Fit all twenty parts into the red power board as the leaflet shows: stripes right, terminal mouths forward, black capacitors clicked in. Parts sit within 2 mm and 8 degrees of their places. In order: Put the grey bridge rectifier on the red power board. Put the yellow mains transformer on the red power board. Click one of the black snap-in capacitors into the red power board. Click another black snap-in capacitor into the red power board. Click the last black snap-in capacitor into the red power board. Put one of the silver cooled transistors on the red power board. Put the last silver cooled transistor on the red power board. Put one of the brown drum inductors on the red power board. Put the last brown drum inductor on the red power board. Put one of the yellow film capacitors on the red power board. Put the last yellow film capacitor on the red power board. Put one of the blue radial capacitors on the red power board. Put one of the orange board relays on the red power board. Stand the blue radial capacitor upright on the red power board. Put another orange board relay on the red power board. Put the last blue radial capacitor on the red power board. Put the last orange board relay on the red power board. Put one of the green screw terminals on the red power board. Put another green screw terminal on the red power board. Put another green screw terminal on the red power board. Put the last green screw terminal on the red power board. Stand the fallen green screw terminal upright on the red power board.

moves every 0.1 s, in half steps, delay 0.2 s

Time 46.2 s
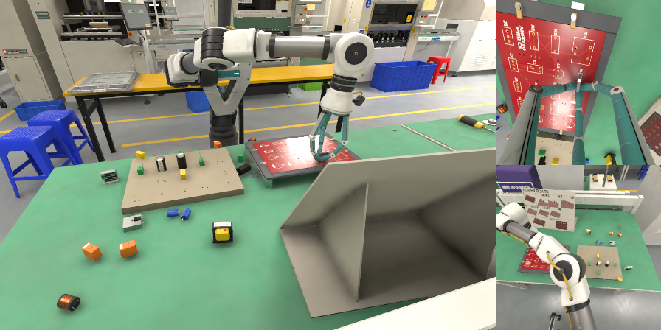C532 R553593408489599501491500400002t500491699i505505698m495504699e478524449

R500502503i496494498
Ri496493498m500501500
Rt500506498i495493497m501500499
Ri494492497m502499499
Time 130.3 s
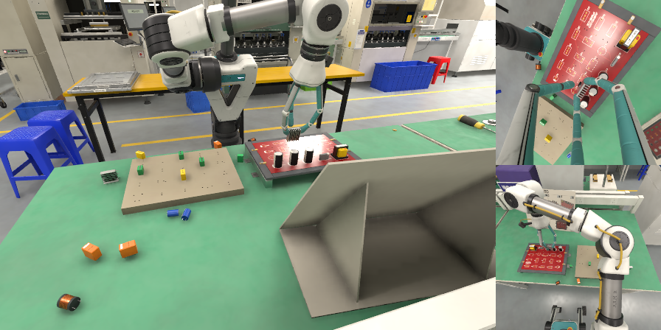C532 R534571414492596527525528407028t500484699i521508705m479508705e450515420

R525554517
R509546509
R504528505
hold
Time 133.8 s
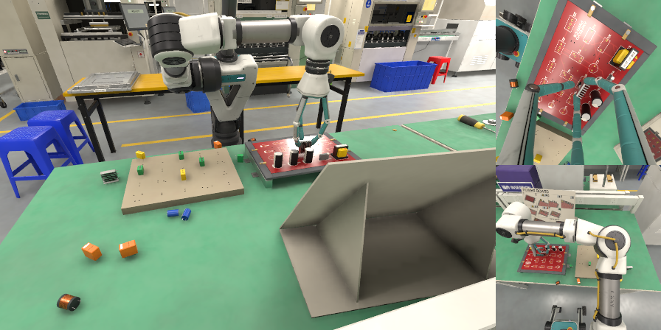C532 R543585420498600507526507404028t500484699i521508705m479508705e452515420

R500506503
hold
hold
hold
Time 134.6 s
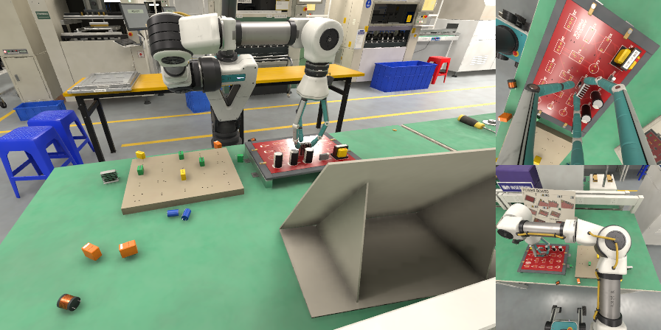C532 R542586420498600507526507404028t500484699i521508705m479508705e452515420

R501480502t500497500i501501500m498501500
R496462501500498500500t500497500i502502500m498502500
R464456492499492498500t500495500i503503498m497503498
R427462479499482498500t500490500i504505496m495505496
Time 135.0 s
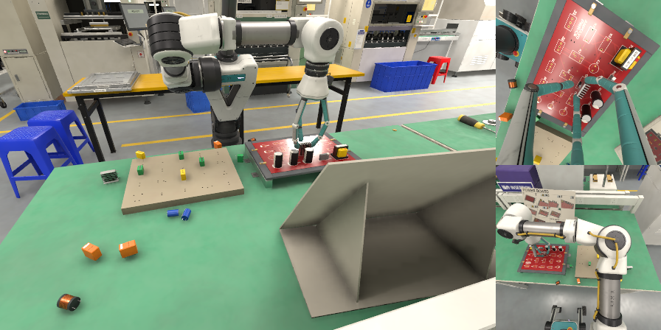C532 R542585420498600507526507404032t500482699i523509705m477509705e452515420

R388474468499472498500t500485500i505506496m494506496e389506484
R364486460499464498500t500483500i507507497m492507497e369516484
R356490459499456498500t500488500i505505498m494506498e366522489
R357494456499452498500t500495500i503503499m497503499e368534492
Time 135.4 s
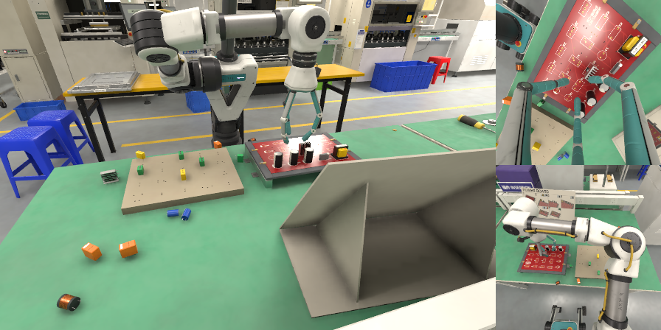C532 R531580416499600506536506407051t500468699i529515701m472514701e443514419

R361496456499448498500t500501500e373538499
R362498457499444498500t500503500i499500500m501500500e375542505
R362498460499442498500e378542513
R362496460499440498500e381540520
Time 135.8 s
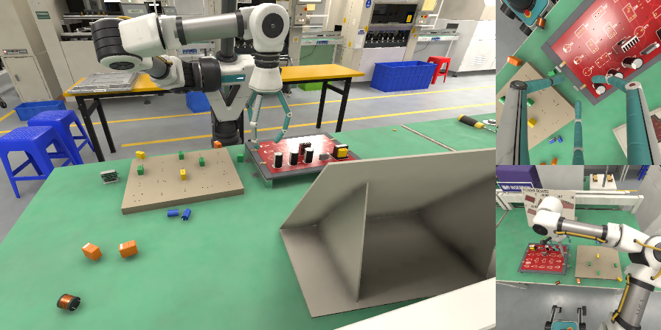C532 R507579409499600505559504420063t500461699i533519700m467518700e421517418

R363498462499440498500
R363498462499438498500
R363498462497438500500
R363498459497438500500
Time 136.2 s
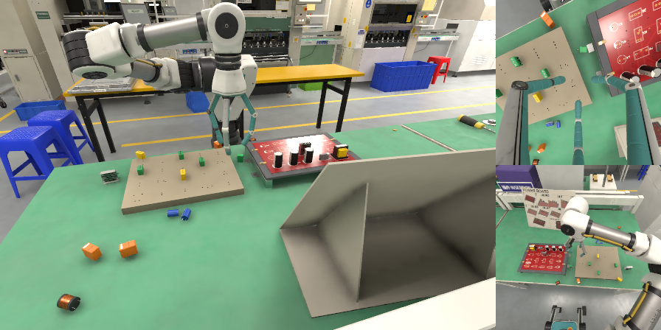C532 R485579401500600504582502443061t500463699i532519700m468518700e400524420

R363500459497438500500e406542544
R363500459497438500500e411540548
R362498457497440500500e419536549
R360498458498442501500e427536549
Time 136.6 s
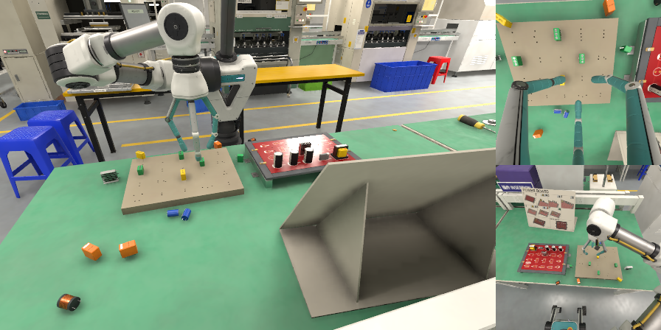C532 R463579394501600503597500475061t500463699i532519700m468518700e384531426

R359500457498444501500
R358500458498446501500
R360504458496450501500
R369508460496456501500
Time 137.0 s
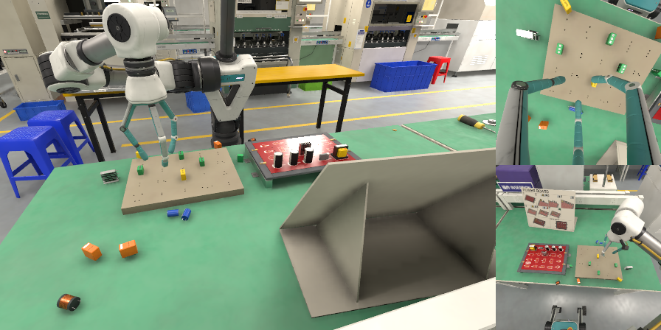C532 R441579386501600502600499507061t500463699i532519700m468518700e371537434

R385516465498464501500
R403522472498472501500
R431526481498480501500e476518525
R457526489498488501500e481510521
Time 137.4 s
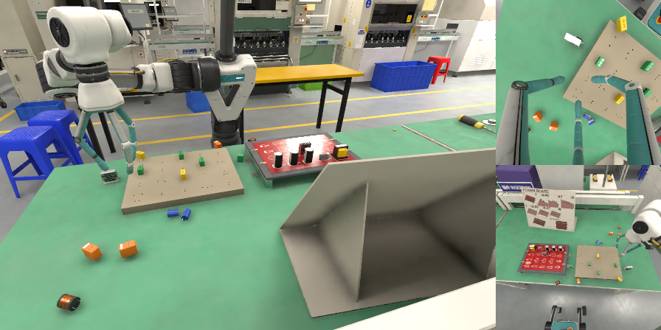C532 R420581379501600501595499530061t500463699i532519700m468518700e362542442

R479518495e489504513
Re497506502
R498502501498498501500
hold
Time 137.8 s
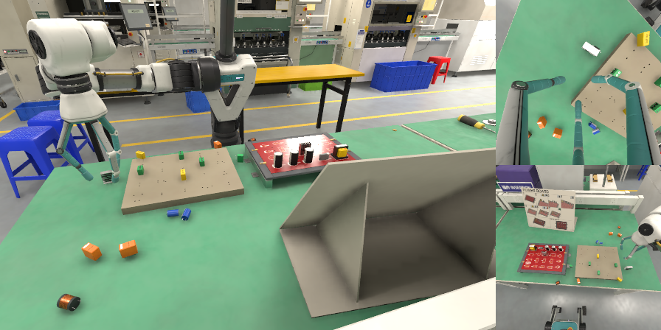C532 R412586377501600501593499537061t500463699i532519700m468518700e358544445

hold
hold
hold
B499499500
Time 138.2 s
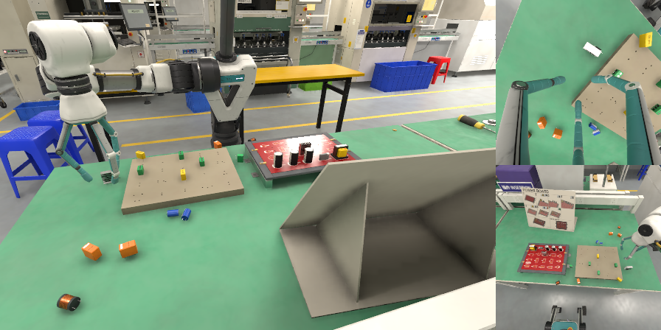C532 R412586377500600500593500538061t500463699i532519700m468518700e358545445

B491496500
B478489500
B466483501
B460480501
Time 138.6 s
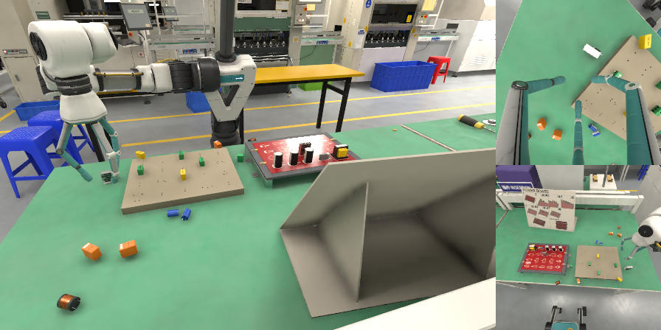C532 R411586378500600500593500538061t500463699i532519700m468518700e357545446

B463481500
B474487500
B488495500
hold
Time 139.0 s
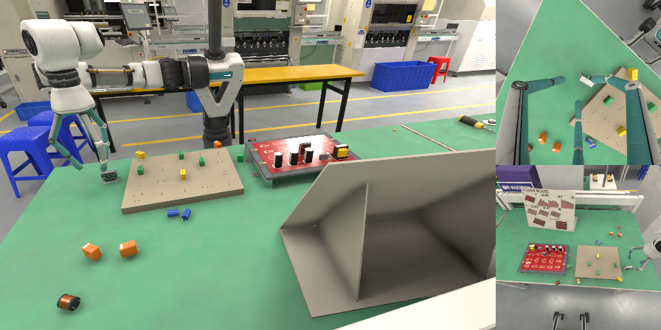C532 R397586391501600500593499538061t500463699i532519700m468518700e345545459

hold
hold
hold
hold
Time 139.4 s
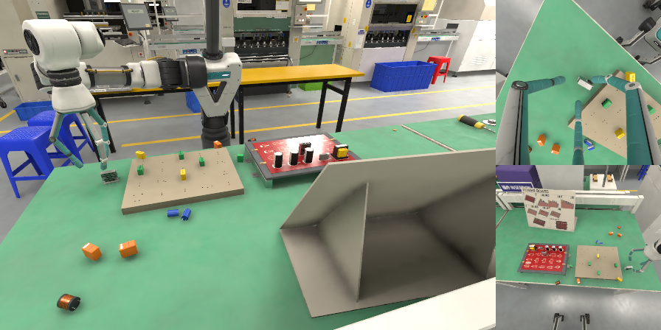C532 R398586392500600500593500538061t500463699i532519700m468518700e344545461

hold
hold
hold
hold
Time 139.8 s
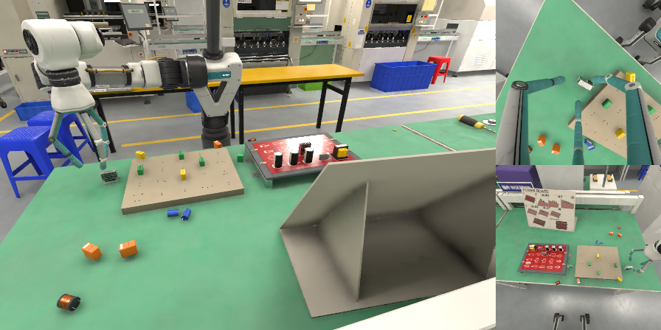C532 R397586392500600500593500538061t500463699i532519700m468518700e343545461

R501508504
R502516506
R502522506
R502522506
hold
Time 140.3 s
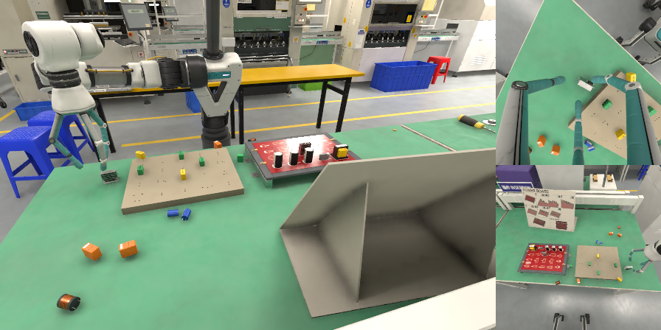C532 R397587392500600500593500538061t500463699i532519700m468518700e343545461

hold
hold
hold
R501506502500502500500t500503500i497498500m503498500
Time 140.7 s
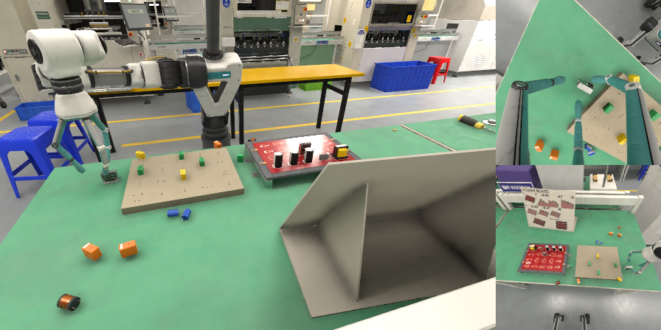C532 R397591393500600500593500538061t500463699i532519700m468518700e342546462

R501512502t500508500i492496500m508496500
R501518502t500512500i489494500m511494500
R501520502t500502500i498499500m502499500
R502526503t500506499i492495498m508495498
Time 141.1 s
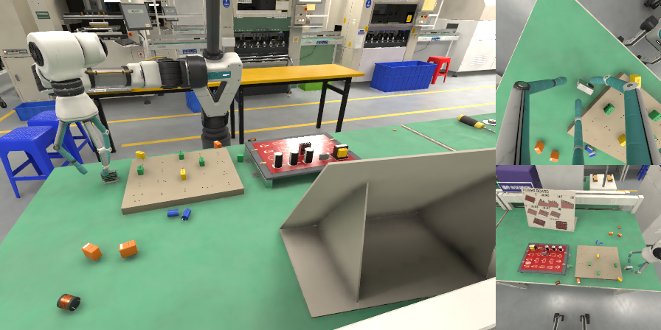C532 R397592393500600500593500537050t500468699i527516700m473516700e342547462

R502532503t500502500i498498500m502498500
R502530503t500504500i496497500m504498500
R500522503t500501500i498499500m502499500
R500512503t500509498i488494497m512493497
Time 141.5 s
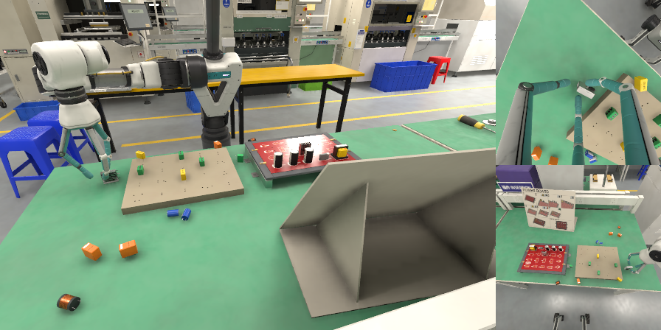C532 R397597393500600500593500537035t500475699i520512699m480511699e342548463

Rt500501500i498499500m502499500
Rt500507499i492495498m508495498
Rt500496502i507504502m493504502
Rt500498501
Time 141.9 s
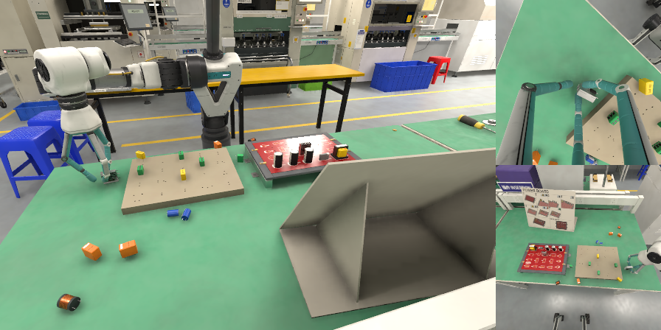C532 R397599393500600500593500537023t500479698i514508698m486508698e341549463

hold
Rt500497500i492496499m508496499
Rt500498500i492495499m508496499
Ri492495499m508495499
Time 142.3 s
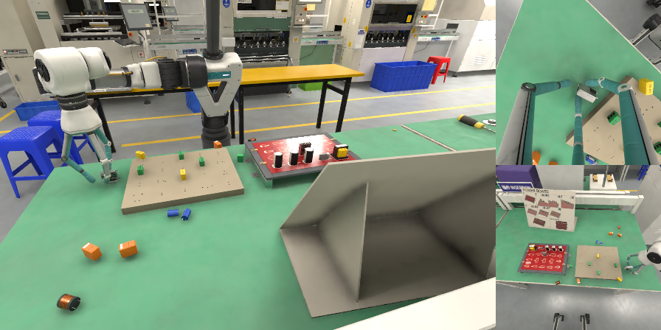C532 R397599393500600500593500537032t500477700i520511700m481511700e341549463

Ri492495498m508495498
Ri491496498m508495498
Ri492497498m508497498
Ri493499498m507500498
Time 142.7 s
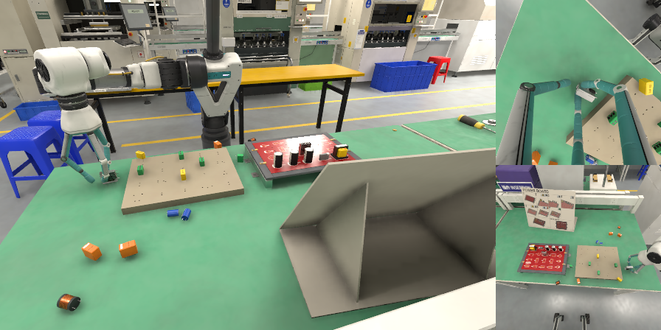C532 R397599393500600500593500537020t500476700i512505699m488505699e341549463

hold
hold
hold
R502478503
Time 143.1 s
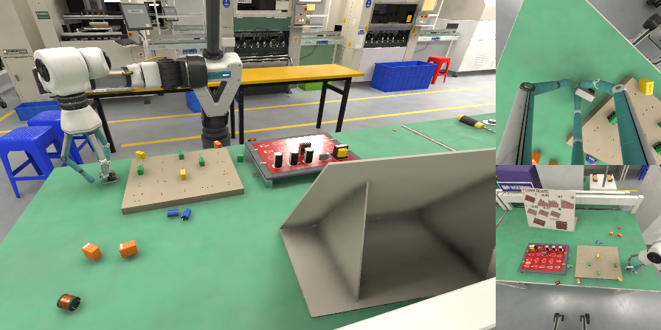C532 R397599393500600500593500537020t500476700i511504699m488504699e341549463

R506458501
R521434495493486500500
R544422485484472499500
R571430475476454498500e521476477
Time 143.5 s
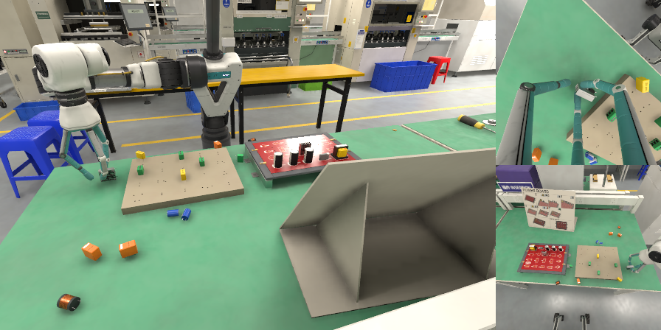C532 R397596393500600500593500537020t500476700i511504699m489505699e341549463

R594444466469442498500
R604464463463432500500
R609476462458428504500
R607486464456426507500
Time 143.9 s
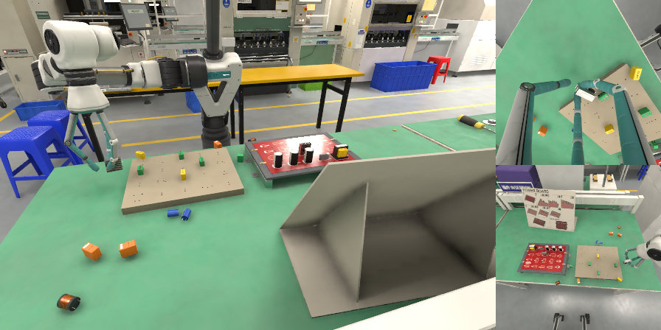C532 R409586388503599487581505559020t500476700i511504699m489505699e345545459

R606490465454426511500
R606496465453426517500
R606500465451428521500
R607502464451430524500e523514473
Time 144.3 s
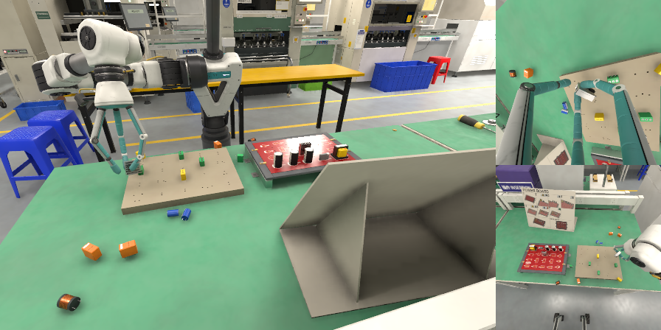C532 R426583380508594466550525583020t500476700i511505699m489505699e348545455

R609504462450434527500e526514471
R610504461451440528500e534514465
R610506461456446527500e545514460
R603512464462456526500e546516459
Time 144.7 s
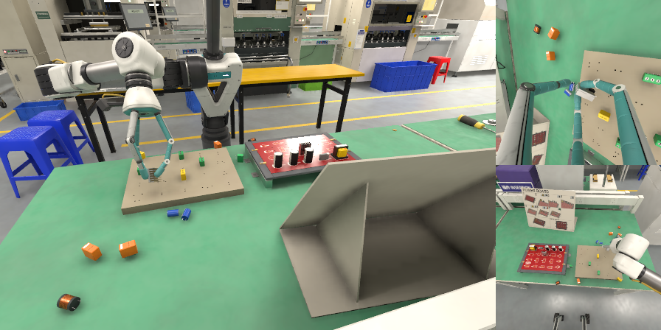C532 R443584373513583446512553584020t500476700i512505699m489505699e353547451

R588520468470466520500
R559530479479480513500
R531536492
R511530505494496502500
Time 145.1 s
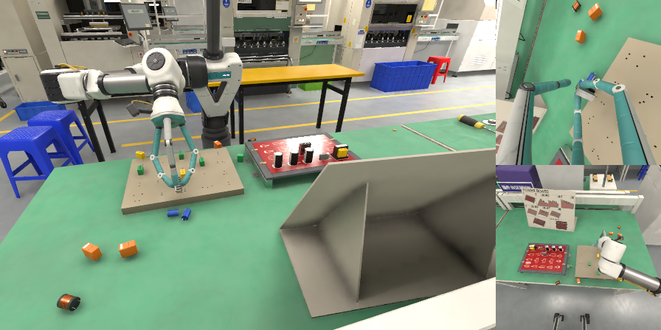C532 R460586366517573434485568571020t500476700i511505699m489505699e361548444

R501518509501498502500
R498504511521498505500
R498492511540500510500
R500486510555500514500
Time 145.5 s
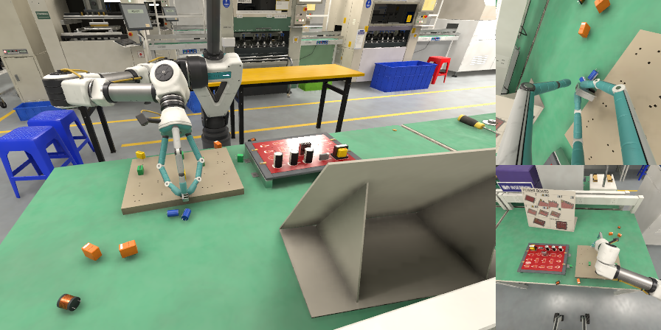C532 R462591366518572433481569569020t500476700i511505699m489505699e362551442

R501486509562500517500
R503488508563500516500
R503490508561500515500e584456463
R503492510557500513500
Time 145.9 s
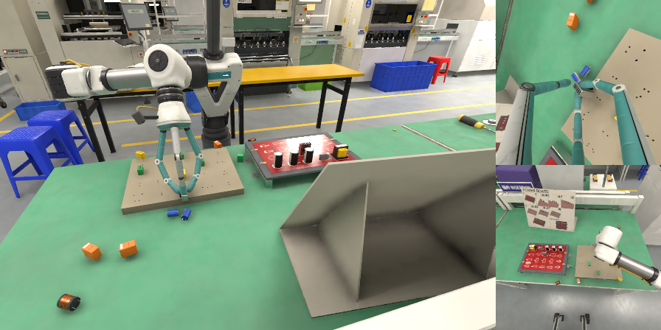C532 R461591368511589456477545586020t500475700i511504699m489505699e369545438

R503494510552500514500
R501496512545500511500
R501498512537500510500
R500498510525500507500
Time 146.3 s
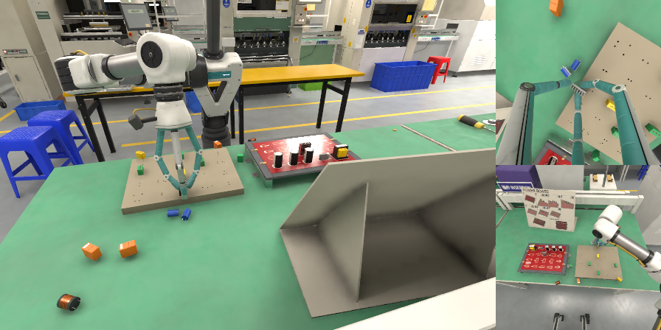C532 R460591371503599486474515596019t500475700i510504698m489505699e382539433

hold
hold
hold
hold
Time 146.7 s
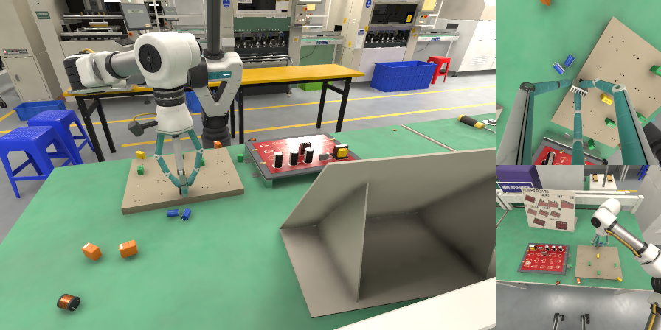C532 R460591373500600500474500597020t500475700i511503698m488505699e390537431

Ri488497498m512495497
Ri486499497m513495497
Ri484501497
Ri481502495
Ri480502494
